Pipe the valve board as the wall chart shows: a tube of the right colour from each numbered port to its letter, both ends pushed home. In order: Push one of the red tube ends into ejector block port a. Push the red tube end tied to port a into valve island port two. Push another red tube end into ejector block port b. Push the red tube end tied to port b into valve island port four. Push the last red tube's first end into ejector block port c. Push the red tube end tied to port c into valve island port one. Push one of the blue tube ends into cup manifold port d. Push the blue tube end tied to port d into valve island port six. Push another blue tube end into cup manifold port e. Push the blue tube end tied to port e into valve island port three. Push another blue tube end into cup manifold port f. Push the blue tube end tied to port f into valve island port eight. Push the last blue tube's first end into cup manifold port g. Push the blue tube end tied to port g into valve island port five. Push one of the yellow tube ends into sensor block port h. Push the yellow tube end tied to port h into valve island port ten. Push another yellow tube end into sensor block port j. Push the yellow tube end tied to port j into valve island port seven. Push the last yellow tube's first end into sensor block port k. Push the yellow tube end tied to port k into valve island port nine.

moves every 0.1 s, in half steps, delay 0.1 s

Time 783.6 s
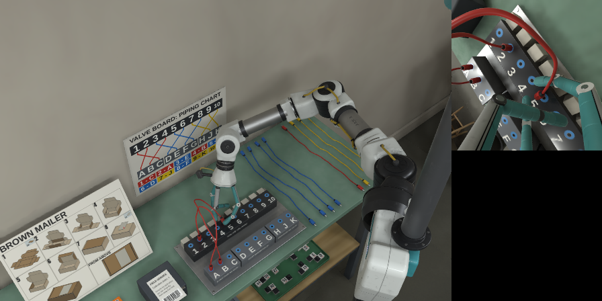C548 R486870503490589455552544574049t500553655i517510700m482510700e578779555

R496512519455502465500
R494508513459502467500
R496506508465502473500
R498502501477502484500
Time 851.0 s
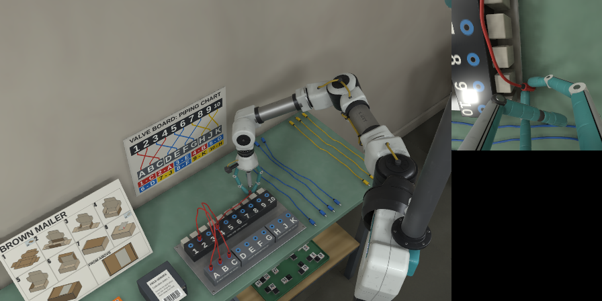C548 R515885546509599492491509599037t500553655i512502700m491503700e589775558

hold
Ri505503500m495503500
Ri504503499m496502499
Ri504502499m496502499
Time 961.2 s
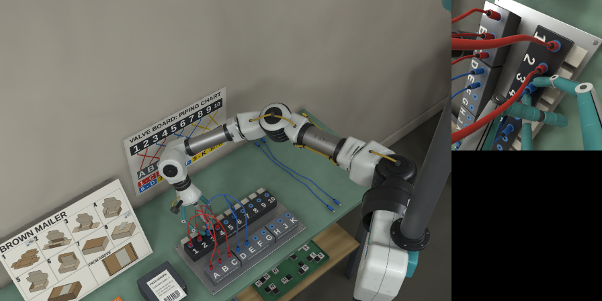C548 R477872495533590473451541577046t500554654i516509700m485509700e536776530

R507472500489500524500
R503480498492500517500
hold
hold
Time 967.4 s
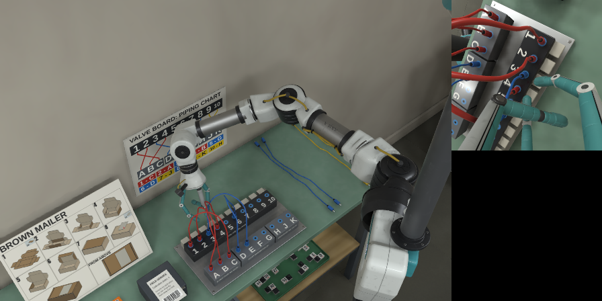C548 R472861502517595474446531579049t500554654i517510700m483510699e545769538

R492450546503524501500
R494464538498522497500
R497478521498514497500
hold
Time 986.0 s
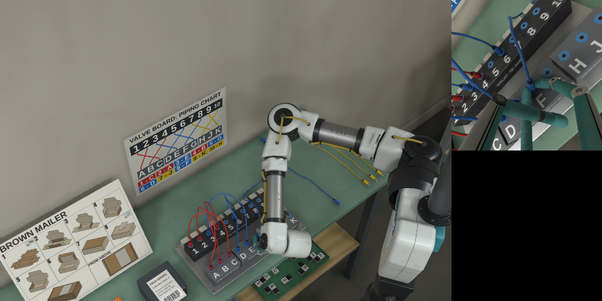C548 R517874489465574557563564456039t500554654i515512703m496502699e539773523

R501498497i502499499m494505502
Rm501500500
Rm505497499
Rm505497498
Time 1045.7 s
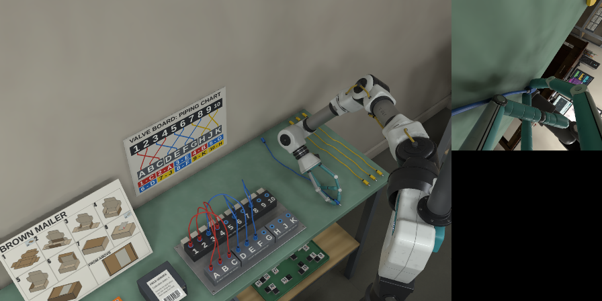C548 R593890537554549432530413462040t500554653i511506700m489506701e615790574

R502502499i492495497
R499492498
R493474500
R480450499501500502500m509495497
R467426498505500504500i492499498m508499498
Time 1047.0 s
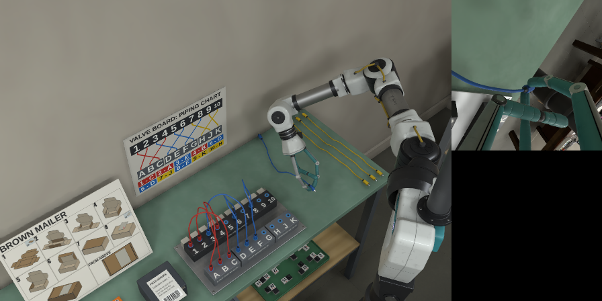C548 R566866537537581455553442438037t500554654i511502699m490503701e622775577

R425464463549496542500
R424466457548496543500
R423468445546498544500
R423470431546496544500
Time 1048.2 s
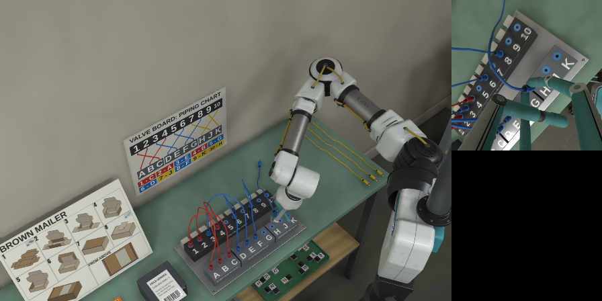C548 R532858498475591534563542434037t500554654i511502699m490503701e564762555

R473542460502496521500
R474546498497496514500
R477542515e511520509
R480536520e515514512
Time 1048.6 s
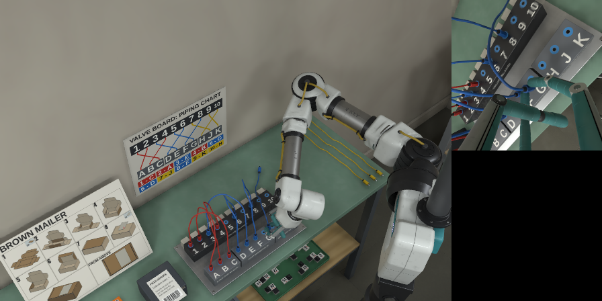C548 R527866494466588534559548436037t500554654i511502699m490503701e560767551

R486524512e509508506
R493512504500498500500
hold
hold
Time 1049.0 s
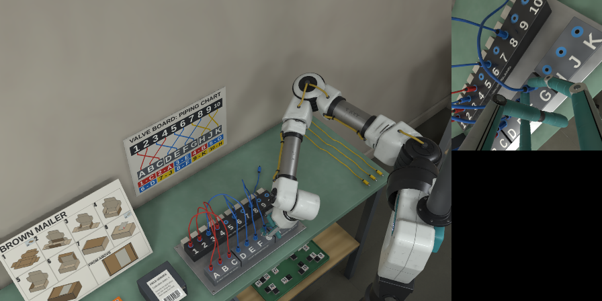C548 R525869496466588534560548436037t500554654i511502699m490503701e560768551

hold
hold
R502500496500500507500
R502502496501500516500
R505504497502500521500
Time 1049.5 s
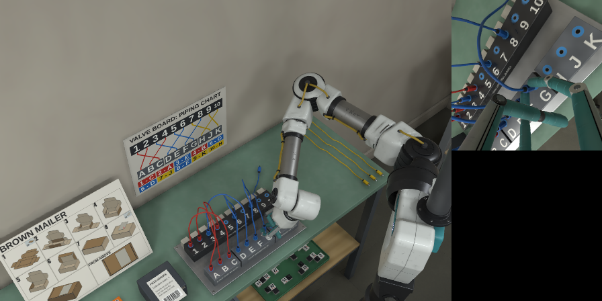C548 R525869496464587533559549436037t500554654i511502699m490503701e560768551

R503504498503500522500
R502506496501500516500
R502508496
R501508497
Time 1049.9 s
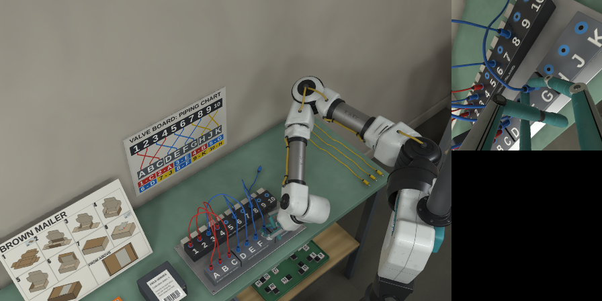C548 R525870496454582534553556436037t500554654i511502699m490503701e560772551

R501508497
R501506497
R501506497
hold
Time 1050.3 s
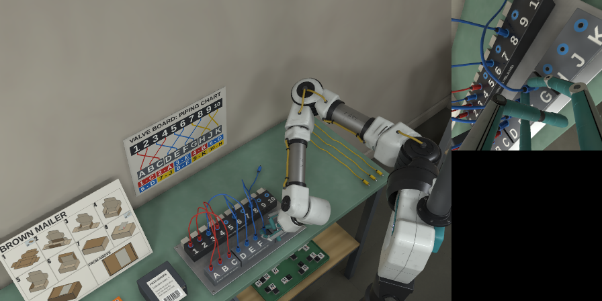C548 R525872496454582534553556436037t500554654i511501699m490503701e560773551

hold
hold
R503500498i493499498m508498498
Ri493498497m509497497
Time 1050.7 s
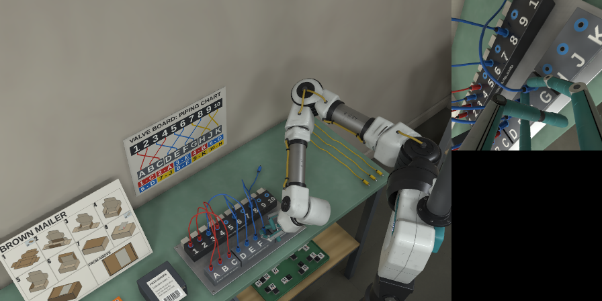C548 R525872496454582534553556436037t500554654i511501699m489502701e560773551

Rm509497497
Ri492498497m509497497
Ri493498498
Ri493497498m509497497
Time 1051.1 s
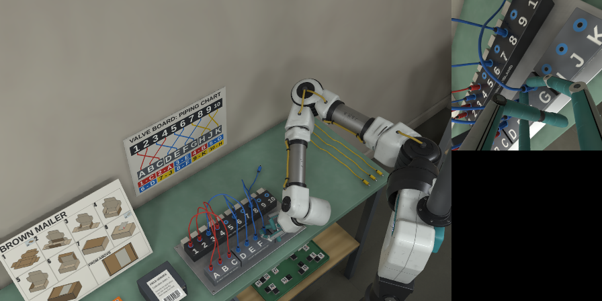C548 R525872496454582534553556436037t500554654i511499698m490500700e560774551

hold
hold
Ri490508501m508506499
Ri486508501m511509498
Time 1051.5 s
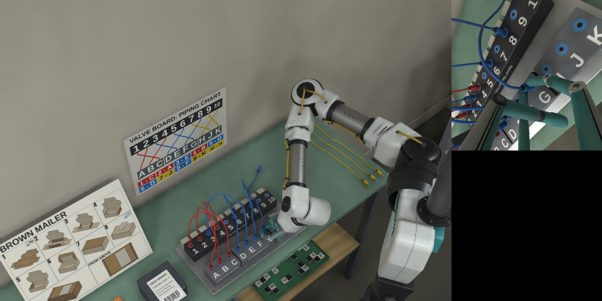C548 R525872496454582534553556436037t500554654i512499699m490499700e560774551

Ri486508501m513508497
Ri483506499m517505496
Ri479503495m520500494
Ri478502493m520497493
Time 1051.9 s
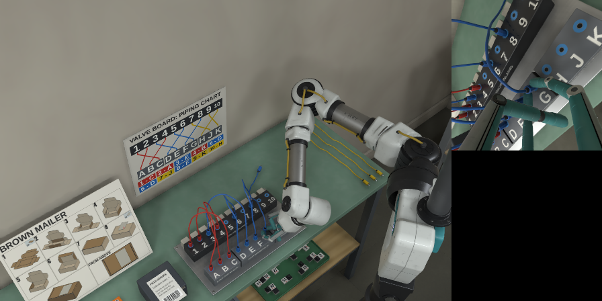C548 R525872496454582534553556436039t500554654i511506703m491508701e560773551

R501502497
hold
hold
R499502498
R499504498e501494502
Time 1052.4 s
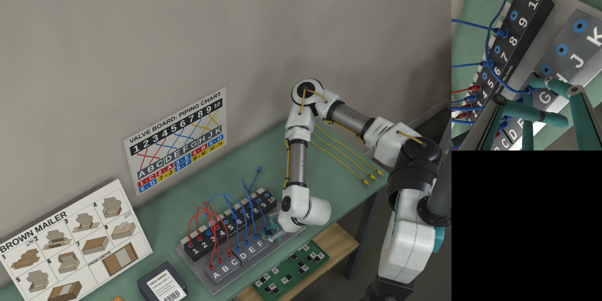C548 R525872496454582534553556436039t500554654i511505703m491508701e560774551

Re501494502
Rm504495498
hold
Ri480503494m506496498
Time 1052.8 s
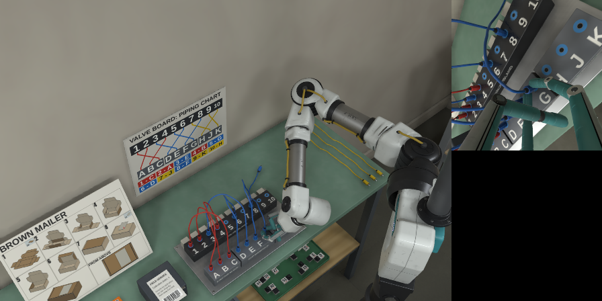C548 R525873496454582534553556436038t500554654i508504702m488506701e559773551

R498500497i485505496m512497497
Ri487505497m512496497
Ri509505500m497501500
Ri507504498m495502500
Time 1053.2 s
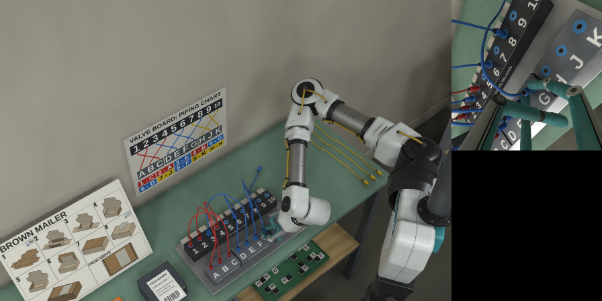C548 R525873496454582534553556436038t500554654i507504701m486506702e559773551

Ri506504498m493503500
Ri506503499m497502500
Ri503502500m501501499
Ri501501500
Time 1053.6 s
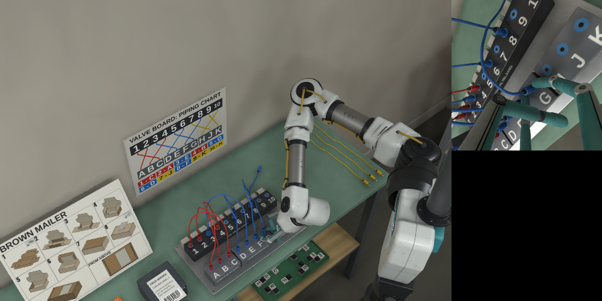C548 R524873496454582534553556436048t500554654i515508699m480509702e559773550

Ri499499500m502501498
hold
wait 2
R499492498499500491500
R494484499496500483500
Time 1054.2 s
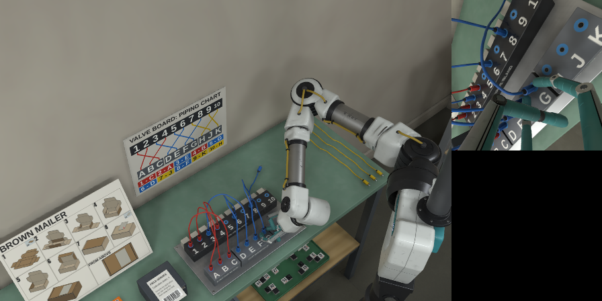C548 R525873496454582534553556436048t500554654i516509699m483510699e559773551

R492478498493500476500
R491476497492498474500
R492478498492498474500
R492480498493498478500
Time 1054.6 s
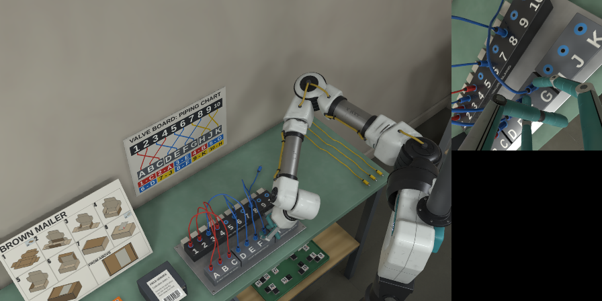C548 R524870496465588531560546435048t500554654i516509699m483510699e561769553

R496486498494500484500
R498492497
hold
hold
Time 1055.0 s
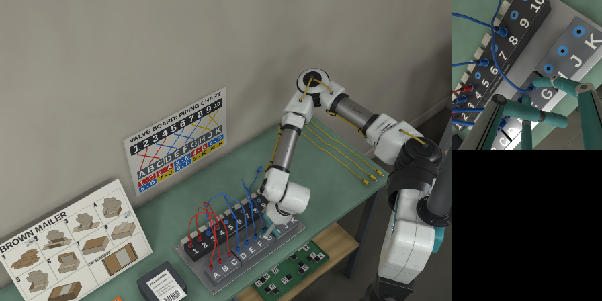C548 R524869496473592528564539434048t500554654i516509699m483510699e563766554

hold
Ri492496500m509495500
hold
hold
hold
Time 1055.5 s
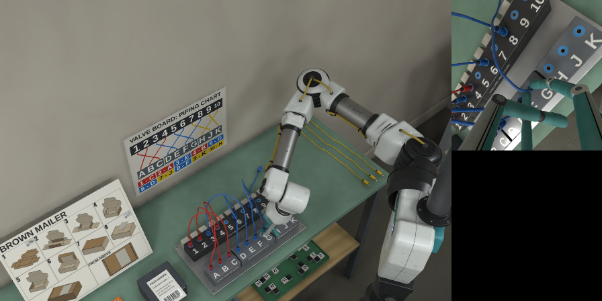C548 R524869496473592528564539434037t500554654i509505700m491505699e563766554

Ri497498500m502499500
Ri495498500m504498500
Ri494498499m505498500
Ri492498498m506498499
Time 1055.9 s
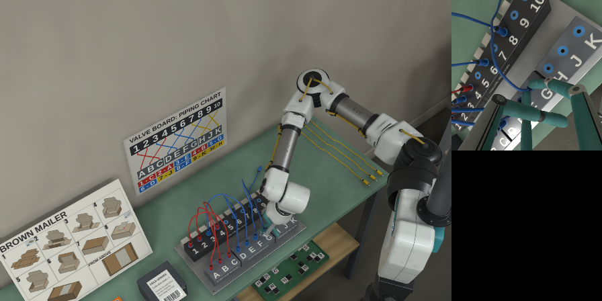C548 R524869496473592528564539434036t500554654i509504701m491504700e563766554

Ri491499497m507499498
Ri490500496m507500497
Ri489501495m508500496
hold
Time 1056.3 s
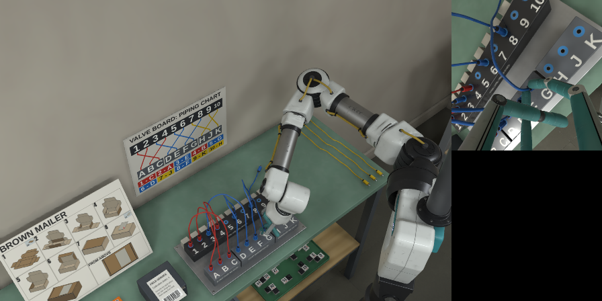C548 R524869496473592528564539434035t500554654i509504700m491504700e563766554

hold
hold
R503500498
R504504499
R506506501
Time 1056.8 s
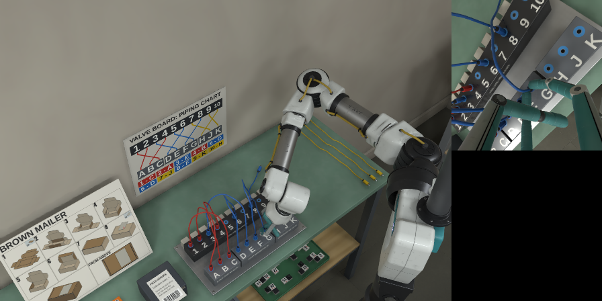C548 R524869496473592528564539434036t500554654i509505699m491505699e563766554

R504508502
R503508501i499501501m503500500
R502508499i499501502m505501500
R503508498501500502500i499503503m507502501
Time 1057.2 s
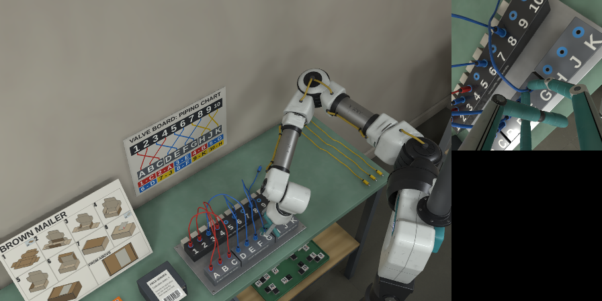C548 R524870496473592528564539434035t500554654i508503699m491503699e564767554

R503510498i497506503m508505501
R503512498i495509503m508507501
Ri493512501m508510500
R502516499499500498500
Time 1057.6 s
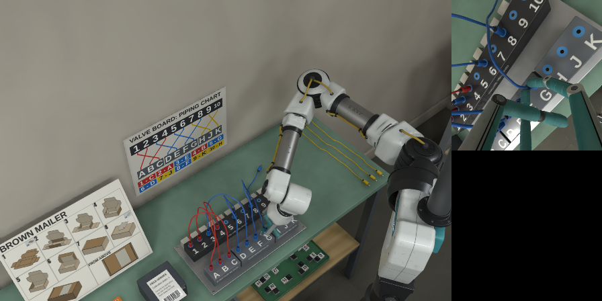C548 R524870496472592529564540434035t500554654i510502702m493503701e563767554

R502514499
hold
hold
R503506501
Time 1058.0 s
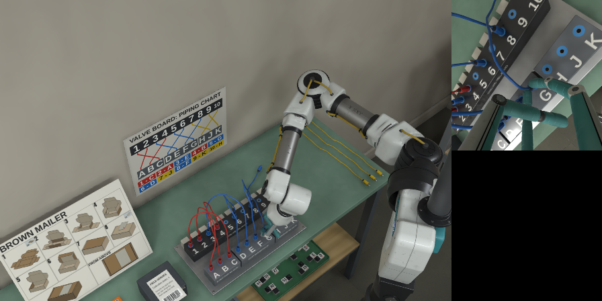C548 R524870496472592528564540434036t500554654i510504701m493505701e564768554

R503500501e506494506
hold
R502500499
hold
hold
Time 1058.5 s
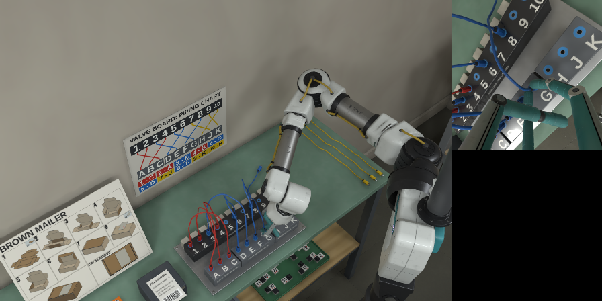C548 R524870497472592528564540434038t500554654i510507702m493508702e564767554

hold
R505504497i507504500m490506500
Ri510506500m488507500
Ri513507500m487507499
Ri506502499m494501499
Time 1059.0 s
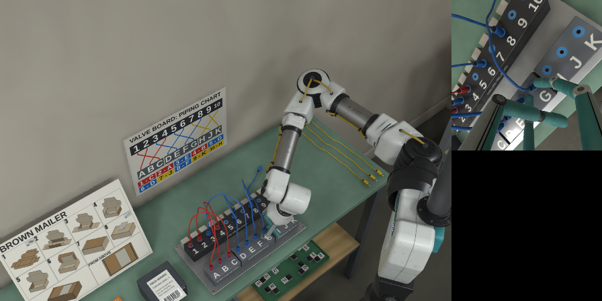C548 R524871497473592528564539434051t500554654i517512702m484514702e564767554

Ri499498498m500497499
Ri496496498m503496499
Rm503496499
hold
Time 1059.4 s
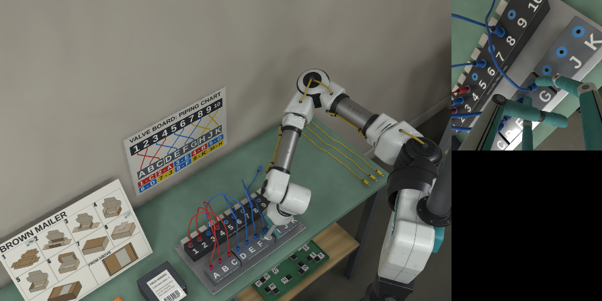C548 R524871497473592528564539434051t500554654i518511700m482512700e564767554

hold
R513480487
R524458475
R537426461501498497500
R541402464502494489500
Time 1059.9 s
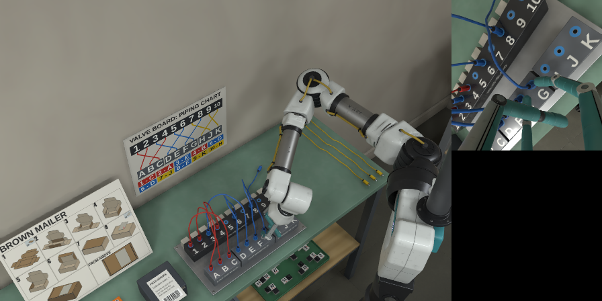C548 R526867495473592528564539434049t500554654i517510700m483510700e563765554

R531382496504480473500e533422517
R512376540503464457500
R490398583503452443500
R475432610503446436500
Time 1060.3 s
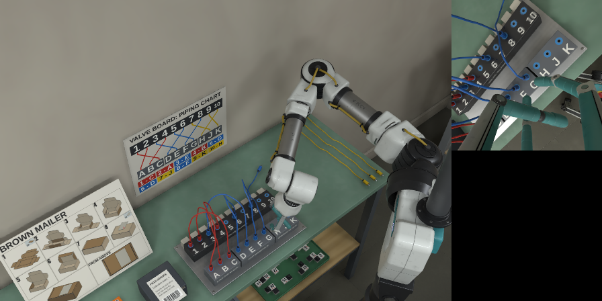C548 R531851494481594528574532441049t500554654i517510700m483510700e567755555

R467472620504444433500
R467496620505444432500
R471510615505444432500
R476520612506442433500e466514482
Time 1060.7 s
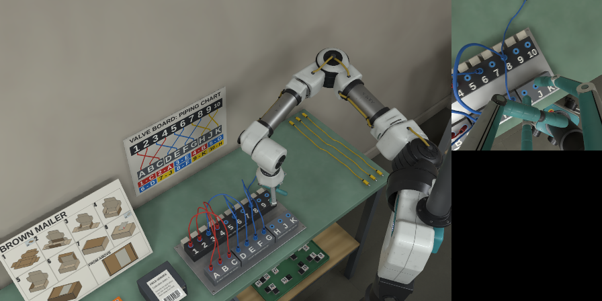C548 R528843513509596527595500469049t500554654i517510700m483510700e575752561

R478528608506442433500e451516470
R481532609506442433500
R484540606506442433500
R486546605506442433500
